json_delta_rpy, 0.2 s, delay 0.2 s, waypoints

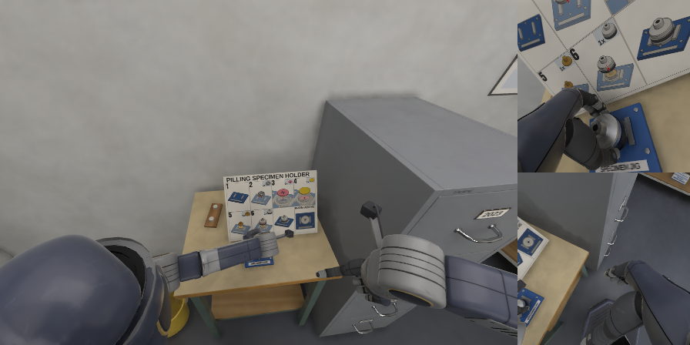R 377 -30 320, 0 56 -83, 55 -69 -47, 96, tips 15 -12 123, 21 106 124, 4 106 125, -13 107 122, -28 104 102. L 486 255 39, -1 0 -100, -62 -78 1, 49, tips 14 -11 124, 24 -76 126, 6 -76 125, -10 -42 57, -22 -41 51. Base. Camera 109 42 790, 69 38 -62, 48 -88 0

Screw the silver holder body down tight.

{"right": {"position": {"x": 0.6, "y": 0.3, "z": -0.4}, "rotation": {"roll": -0.5, "pitch": -0.1, "yaw": -0.2}}, "left": {"position": {"x": 1.6, "y": -1.6, "z": -1.0}, "rotation": {"roll": -0.4, "pitch": -0.6, "yaw": -46.3}, "grip": 0.37, "thumb": {"thumb_x": 2.1, "thumb_y": -18.7, "thumb_z": -2.2}, "index": {"index_x": -1.0, "index_y": 9.1, "index_z": -1.3}, "middle": {"middle_x": 0.0, "middle_y": 9.4, "middle_z": -2.3}, "ring": {"ring_x": 0.1, "ring_y": -0.9, "ring_z": -0.9}, "little": {"little_x": 0.1, "little_y": -0.8, "little_z": -0.4}}, "base": {"forward": -0.3, "left": -0.4, "turn_left": 0.0}}
